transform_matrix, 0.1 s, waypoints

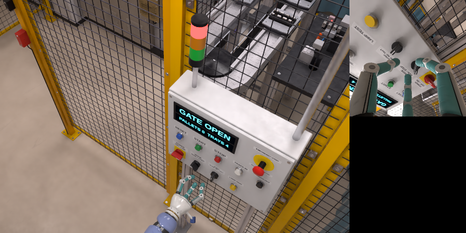R 780 359 1095, 71 71 0, -67 67 -31, 40, tips 0 -28 147, 25 14 147, -24 14 147. Camera 579 -243 2390, 10 59 -80, 99 -16 1
matrix: 0.215 -0.673 0.708 0.780 -0.219 0.673 0.707 0.359 -0.952 -0.307 -0.002 1.095; gripper: 0.040; thumb: 0.000 -0.028 0.147; index: 0.025 0.014 0.147; middle: -0.024 0.014 0.147

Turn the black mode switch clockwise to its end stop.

matrix: 0.347 -0.616 0.708 0.763 -0.345 0.618 0.707 0.381 -0.872 -0.489 0.002 1.097; gripper: 0.041; index: 0.025 0.015 0.146; middle: -0.025 0.015 0.146
